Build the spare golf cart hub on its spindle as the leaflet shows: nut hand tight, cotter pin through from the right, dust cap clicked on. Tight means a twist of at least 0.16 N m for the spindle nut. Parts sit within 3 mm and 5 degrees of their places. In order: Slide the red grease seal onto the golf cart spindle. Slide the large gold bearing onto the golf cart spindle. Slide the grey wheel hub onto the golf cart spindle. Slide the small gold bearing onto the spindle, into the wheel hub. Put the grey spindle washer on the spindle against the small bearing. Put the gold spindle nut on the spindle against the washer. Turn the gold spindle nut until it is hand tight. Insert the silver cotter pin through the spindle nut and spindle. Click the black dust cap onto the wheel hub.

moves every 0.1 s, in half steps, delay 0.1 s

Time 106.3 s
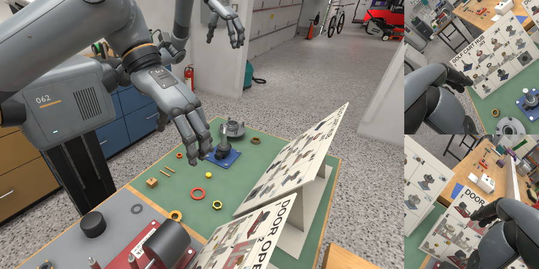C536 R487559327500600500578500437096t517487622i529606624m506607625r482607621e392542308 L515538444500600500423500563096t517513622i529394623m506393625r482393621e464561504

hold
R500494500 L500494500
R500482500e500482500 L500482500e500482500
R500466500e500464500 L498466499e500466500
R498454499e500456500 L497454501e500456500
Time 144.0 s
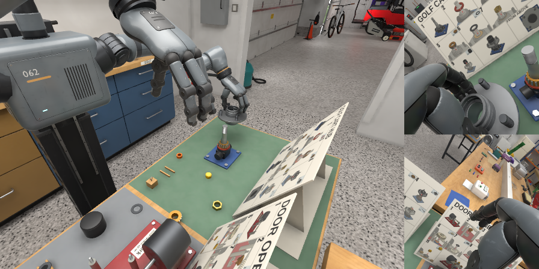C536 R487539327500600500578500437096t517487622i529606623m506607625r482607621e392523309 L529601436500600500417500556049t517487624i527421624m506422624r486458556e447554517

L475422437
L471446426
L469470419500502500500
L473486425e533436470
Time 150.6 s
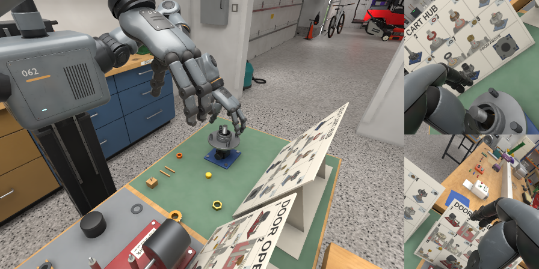C536 R487539327500600500578500437096t517487622i529606623m506607625r482607621e392522308 L519600406500600499418501558096t517513622i529394623m506393625r487460567e463525501

L500448500
L501474498
hold
hold
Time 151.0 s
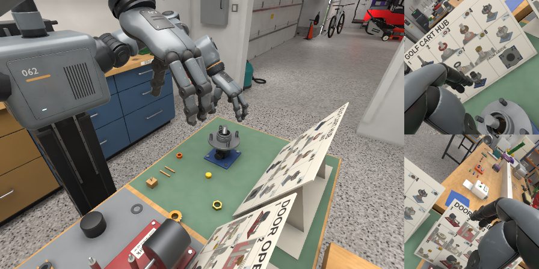C536 R487539327500600500578500437096t517487622i529606623m506607625r482607621e392522308 L519589406500600500418500558096t517513622i529394623m506393625r487460567e462531504

hold
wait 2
L500500500
hold
hold
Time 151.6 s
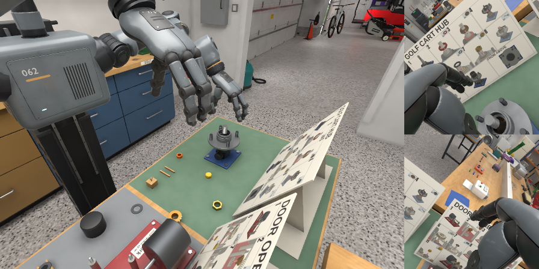C536 R487539327500600500578500437096t517487622i529606623m506607625r482607621e392523308 L519589407500600500418500558096t517513622i529394623m506393625r487460567e462531504

hold
Lm500513500
L500500500i500501500m500541489
Lm500557467
Lm500548453
Lm500524462
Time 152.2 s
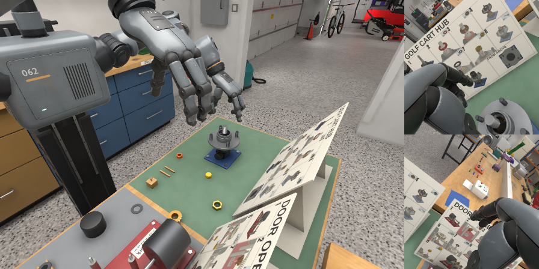C536 R487539327500600500578500437096t517487622i529606624m506607625r482607621e392522308 L519589407500600500418500558078t517513622i529395624m506443606r487460567e462531504

hold
Lm500501493
hold
hold
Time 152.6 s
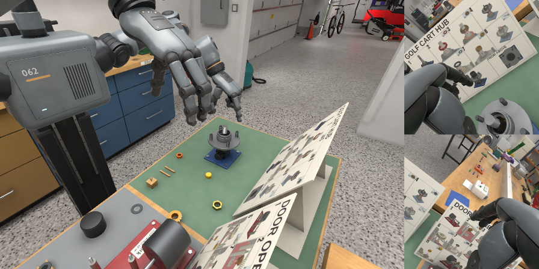C536 R487539327500600500578500437096t517487622i529606624m506607625r482607621e392522308 L519589407500600500418500558071t517513622i529395623m506456576r487460567e462531504

hold
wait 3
L499500502e500518504
Le504534506
Le506542507
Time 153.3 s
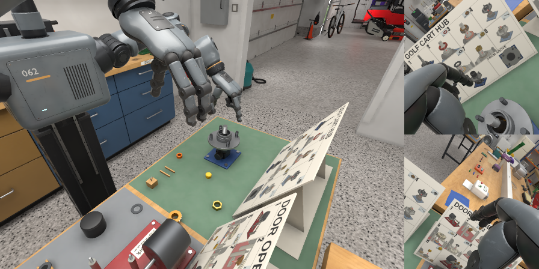C536 R487539327500600500578500437096t517487622i529606624m506607625r482607621e392523308 L519589407500600500418500558071t517513622i529395623m506456575r487460567e462533505

Le507548505
Le506556502
Lt500497501i500501501e506562500
L489506483t500487502i499511502e514540492
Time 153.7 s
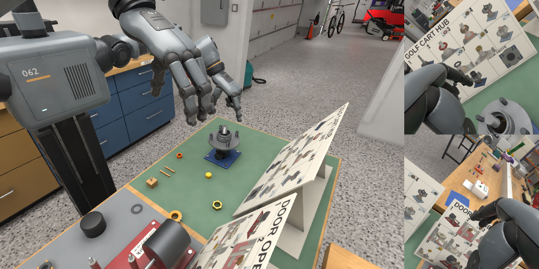C536 R487539327500600500578500437096t517487622i529606624m506607625r482607621e392523308 L519589407500600500418500558071t517513622i529395623m506456575r487460567e463543506

L478514457t499482502i498517502e527514476
Re502502501 L464522437500496500500t500484501e536524463
L455526422t500488500i499510500e544548448
L450530414498496499500t500495500i499509500
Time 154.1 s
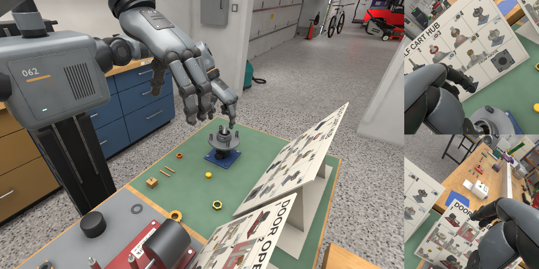C536 R487539328500600500578500437096t517487622i529606623m506607625r482607621e392523308 L513593397500600500417500556045t517495624i527411626m506456575r487460567e469551501

L447532411499496497500t500496500i500499500
L446532412t500488500i499506500m500500498r500500499
L446530412498498499500t500498500i500500499m500500499r500499500
L449530411498496499500t500499500m500500501r500499500
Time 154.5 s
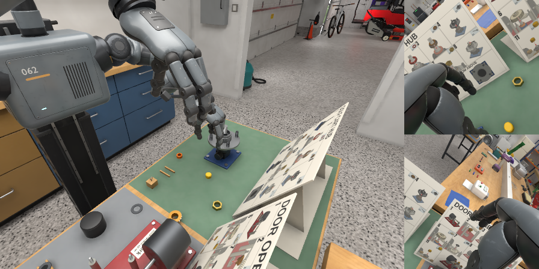C536 R487539327500600500578500437096t517487622i529606623m506607625r482607621e392522308 L502599377501600500416501554034t517487624i527416626m506456574r487460566e478566484

L449532411500496500500t500502500i500501500m500500501r500500501
L449532411500496500500t500489499i499512499m500500499r500500498
L449532411498496499500t500501500i500502500m500500499r500501500e505534403
L450530414498496499500t500494499i499508499m500500499r500500499e500526406
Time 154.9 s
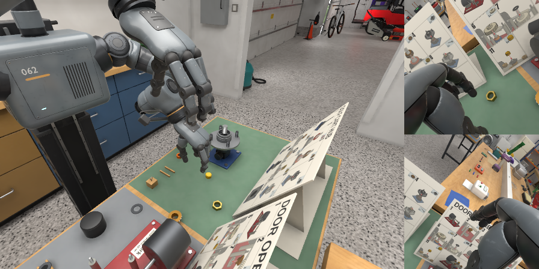C536 R487539327500600500578500437096t517487622i529606623m506607625r482607621e392522308 L490606357501600500414501552027t517483624i526423625m506456574r487459566e481577462

L450530414498496499500t500506500i501495500m500500501r500500501e491524406
L455530422t500504500e485520417
L462530438498498499500e484516436
L477534461
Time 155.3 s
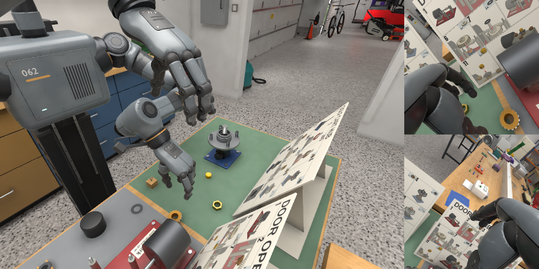C536 R487539327500600500578500437096t517487622i529606623m506607625r482607621e392523308 L480613340502600499413502549032t517487624i527420625m506456575r487460566e480582442

L491540484
L499534497
hold
hold
